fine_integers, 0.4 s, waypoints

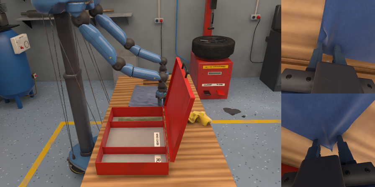R 585 -188 17, 1 0 -100, 77 64 0, 41. L 609 160 19, 0 0 -100, -100 3 0, 27. Base. Camera 497 -1585 834, -5 89 -45, 100 3 -4
58477,-18834,1730,13240,28409,29,4053,60930,16036,1944,-21867,22532,-33,2657,0,0,0

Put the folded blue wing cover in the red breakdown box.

58266,-18650,4495,14482,27795,26,4753,60884,15914,4993,-21866,22532,-36,4418,-2,0,0
